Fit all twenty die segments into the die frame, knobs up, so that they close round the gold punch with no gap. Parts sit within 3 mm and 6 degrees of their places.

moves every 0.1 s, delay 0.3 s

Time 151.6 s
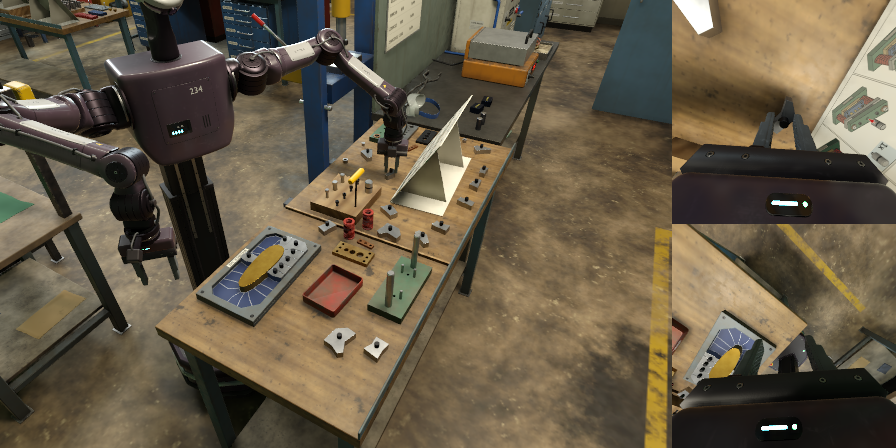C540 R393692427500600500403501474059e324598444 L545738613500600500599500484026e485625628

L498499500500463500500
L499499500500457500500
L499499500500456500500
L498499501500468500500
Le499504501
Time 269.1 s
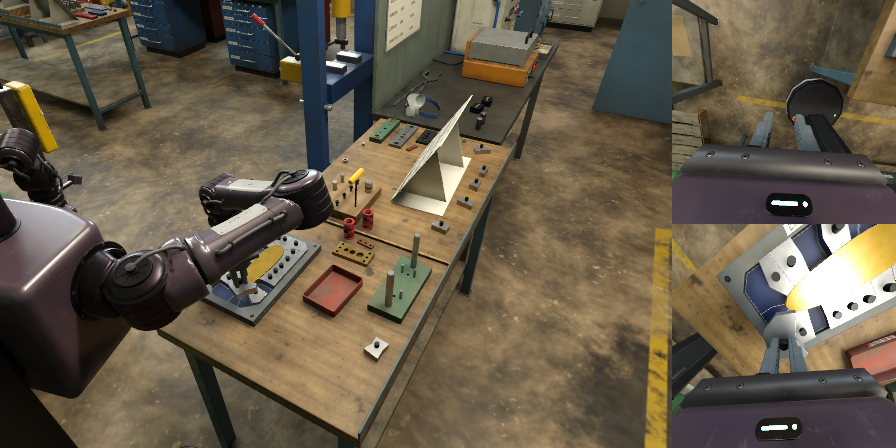C540 R427722454500600499578500562012e479622412 L324696460500600500591500458031e256615435

R481507508500487500500
R489514505500489500500
R496514501500493500500
R500509499501496500500
R502504498e501507500
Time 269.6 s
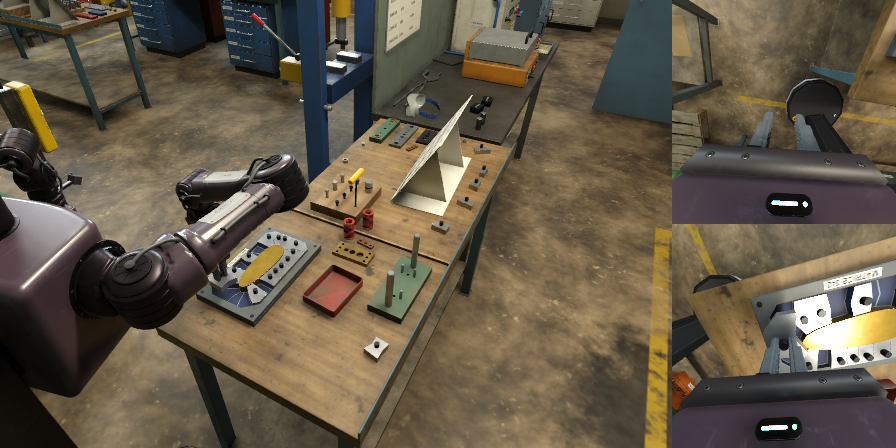C540 R414726460500600499558501581012e468623422 L324696460500600500591500458031e256614436

hold
hold
hold
hold
hold
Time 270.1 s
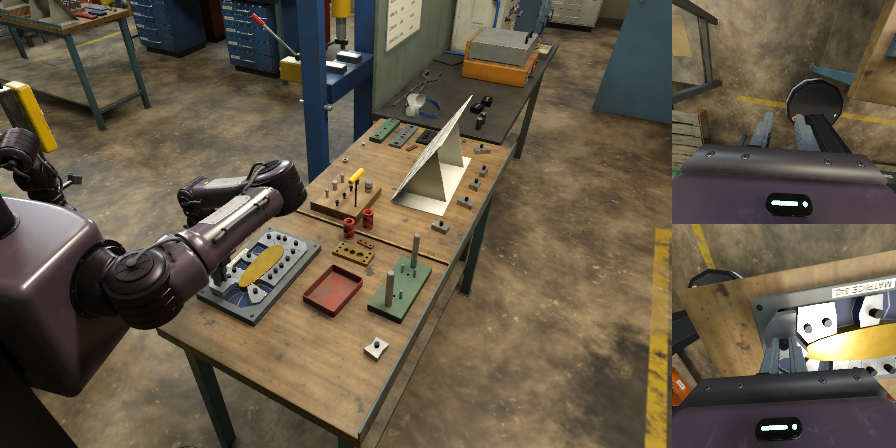C540 R414729460500600500555500583012e468625423 L324696460500600500591500458031e256614436

R501498498
R502498498
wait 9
R500499500
R500501501
R500502500
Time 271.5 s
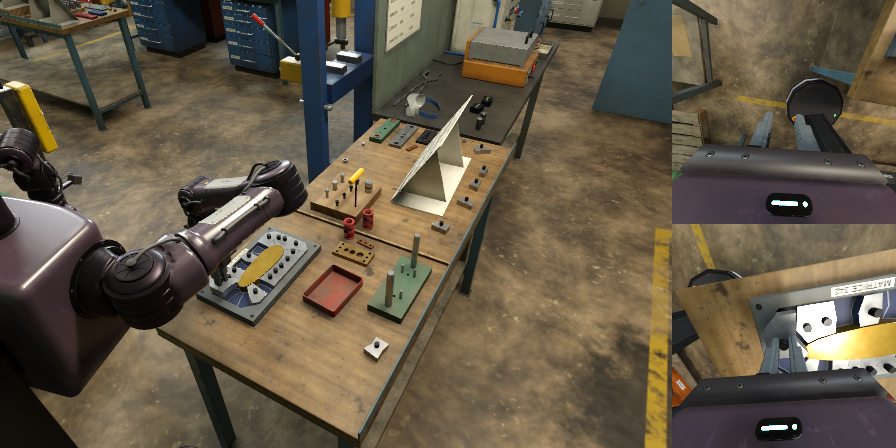C540 R415729460500600500555500583012e468625422 L324696460500600500591500458031e256614436

R501503499
R501504498
R501503498
R501500499
R501499500
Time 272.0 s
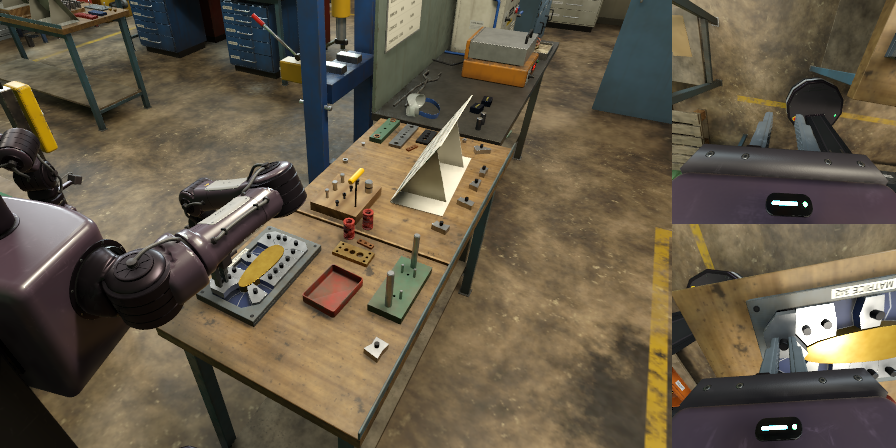C540 R415731461500600500555500583012e468627423 L324696460500600500591500458031e256614436

hold
hold
hold
R501498499
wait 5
R501500500500499500500
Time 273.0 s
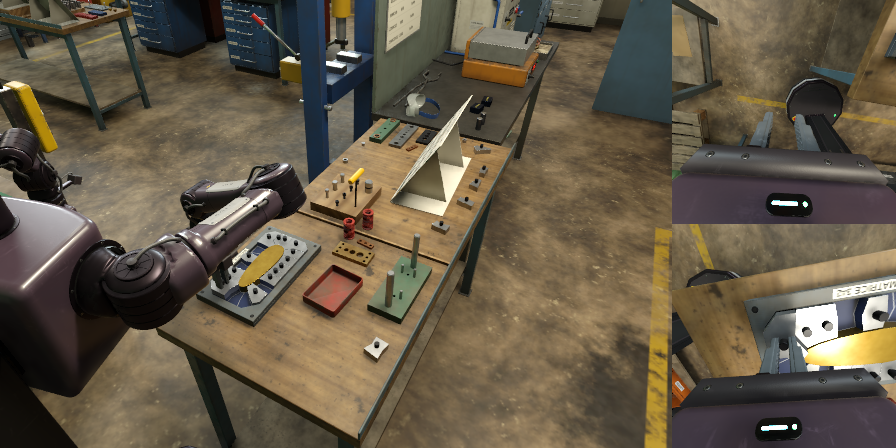C540 R415732461500600500555500583012e468627423 L324696460500600500591500458031e256614436

R500501500
R500501499500500500500
R500501499
R500501499
R500503499
R500504499
R500497500
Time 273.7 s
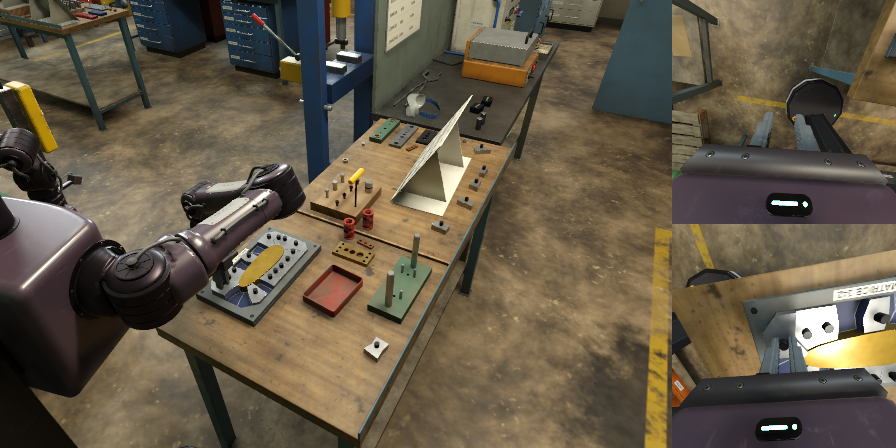C540 R415733461500600499555500584012e467628423 L324696460500600500591500458031e256614436

hold
hold
R500498499
hold
hold
